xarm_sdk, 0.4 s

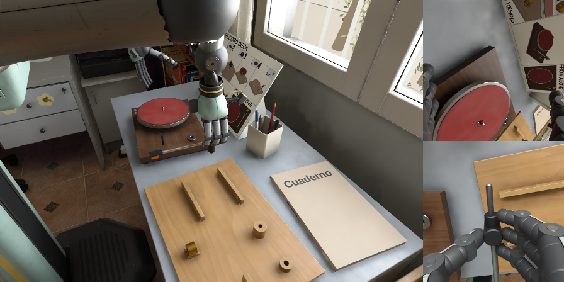R 511 -169 141, 0 0 -100, -9 -100 0, 16, tips 0 -18 145, 23 13 147, 0 16 146, -23 8 147. L 498 278 163, 51 -35 -79, 65 -44 62, 126, tips 0 75 145, 23 -74 147, 0 -74 147, -23 -74 147. Base. Camera 260 -687 592, 34 70 -63, 90 -44 0
right.set_servo_cartesian([510.6, -168.8, 140.5, -179.8, 0.2, -5.1])
right.set_gripper_position(107)
right.move_thumb(0.0, -17.8, 144.5)
right.move_index(23.0, 12.7, 146.7)
right.move_middle(0.0, 15.8, 146.3)
right.move_ring(-23.0, 8.4, 146.5)
left.set_servo_cartesian([498.4, 278.2, 163.0, 142.0, 0.3, 55.9])
left.set_gripper_position(850)
left.move_thumb(0.0, 75.3, 145.4)
left.move_index(23.0, -74.1, 147.0)
left.move_middle(0.0, -74.3, 146.9)
left.move_ring(-23.0, -74.1, 146.9)
base.move(0.0, 0.0, 0.0)

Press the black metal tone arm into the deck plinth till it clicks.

right.set_servo_cartesian([507.8, -95.9, 138.1, -180.2, 0.2, -6.5])
right.set_gripper_position(7)
right.move_thumb(0.0, 0.6, 136.4)
right.move_index(23.0, 0.7, 141.7)
right.move_middle(0.0, 1.8, 140.3)
right.move_ring(-23.0, -0.8, 142.4)
left.set_servo_cartesian([499.3, 278.0, 162.8, 142.0, 0.3, 55.9])
left.move_thumb(0.0, 75.2, 145.5)
left.move_index(23.0, -74.0, 147.1)
left.move_middle(0.0, -73.6, 147.2)
left.move_ring(-23.0, -73.4, 147.0)
